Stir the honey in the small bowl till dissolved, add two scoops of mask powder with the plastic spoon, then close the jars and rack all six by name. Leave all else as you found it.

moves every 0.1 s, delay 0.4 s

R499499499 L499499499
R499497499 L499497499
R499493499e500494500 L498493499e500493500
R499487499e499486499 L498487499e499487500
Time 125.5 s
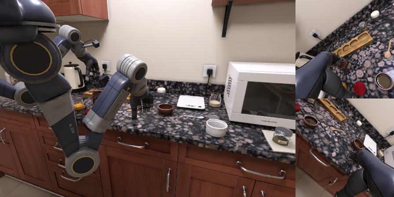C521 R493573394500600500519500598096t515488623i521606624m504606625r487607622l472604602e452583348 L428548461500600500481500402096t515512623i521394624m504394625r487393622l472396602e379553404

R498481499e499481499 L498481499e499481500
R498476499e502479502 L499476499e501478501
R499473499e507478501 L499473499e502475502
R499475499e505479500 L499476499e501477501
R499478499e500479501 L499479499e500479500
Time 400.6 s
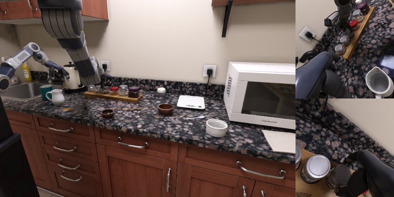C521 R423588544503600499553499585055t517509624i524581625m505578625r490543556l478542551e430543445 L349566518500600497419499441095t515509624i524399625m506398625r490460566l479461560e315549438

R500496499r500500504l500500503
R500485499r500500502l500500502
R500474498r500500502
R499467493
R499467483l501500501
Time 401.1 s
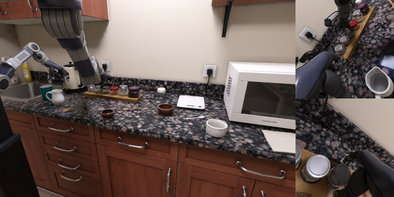C521 R423588544503600500552499585075t515501624i524592625m506591625r490541564l478540557e430543445 L349566517500600497419499441095t515509624i524399625m506398625r490460566l479461560e315549438

R499475465
R499484450
R499488444l500499501
R499487445
R499486446
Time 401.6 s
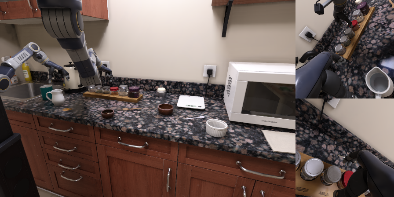C521 R422573537503600500552498585075t515501624i524592625m506591625r490541566l479540559e431546442 L349566518500600497419499441095t515509624i524399625m506398625r490460566l479461560e315549438

R499487451
R500491461
R501495472
R500498486
hold
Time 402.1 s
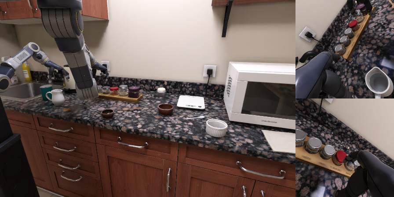C521 R421566511503600501552498585075t515501624i524592625m506591625r490541566l478539560e432555427 L349566517500600497419499441095t515509624i524399625m506398625r490460566l479461560e315549438

hold
hold
B500499500
R501499498 B498493500
B495484500
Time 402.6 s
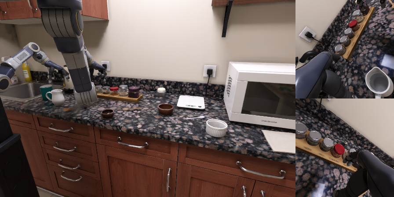C521 R421564501503600500552499585075t515501624i524592625m506591625r490541566l478539560e432558420 L349566517500600497419499441095t515509624i524399625m506398625r490460566l479461560e315549438

B491473501
B488463501
B486455500
B484448500
B482442501
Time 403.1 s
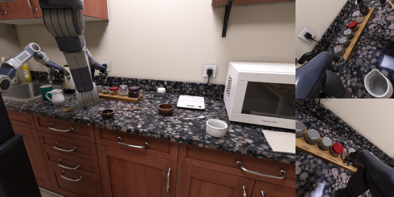C521 R426564499504600499552499585075t515501624i524592625m506591625r490541566l478539560e439558417 L354567516501600497419499441095t515509624i524399625m506398625r490460566l479461560e321549436

B480439501
B480437500
B480437500
B481438501
B482442501
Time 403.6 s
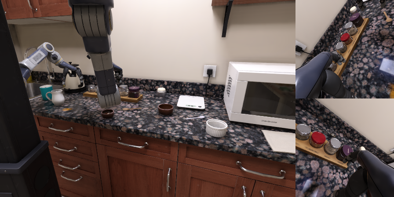C521 R456564489503600499552499585075t515501624i524592625m506591625r490541566l478539560e467558408 L383567505500600497419499441095t515509624i524399625m506398625r490460566l479461560e350549426

B483447500
B485453500
B488461501
B491470501
B493480500
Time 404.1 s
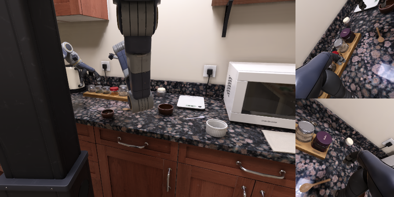C521 R489564478503600500552499585075t515501624i524592625m506591625r490541566l478539560e500558397 L416566494500600497419499441095t515509624i524399625m506398625r490460566l479461560e382549415

B497490500
hold
hold
hold
hold
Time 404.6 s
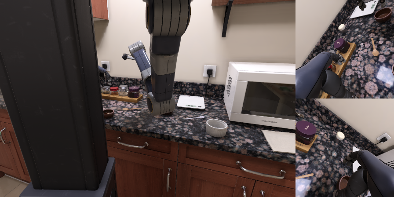C521 R503564473503600500552499585075t515501624i524592625m506591625r490541566l478539560e514558392 L430566489500600498419499441095t515509624i524399625m506398625r490460566l479461560e396549410

hold
hold
hold
hold
hold
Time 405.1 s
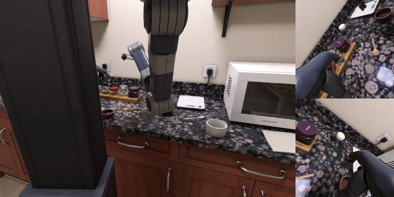C521 R502564474503600500552499586075t515501624i524592625m506591625r490541566l478539560e514558392 L429566489500600497419499441095t515509624i524399625m506398625r490460566l479461560e396549410

hold
Ri499501500m500498500
Rt500496500i497505500m499482495
Rt500491500i494510500m498462478
Rt500489499i494511499m499459460
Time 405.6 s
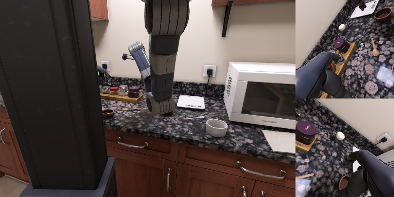C521 R502564474503600500552499586075t515501624i524592625m506591625r490541566l478539560e514558392 L429567489500600497419499441095t515509624i524399625m506398625r490460566l479461560e396549410

Rt500491499i494507498m501474458
hold
Rm501498490
Rm501499497
Ri500503499
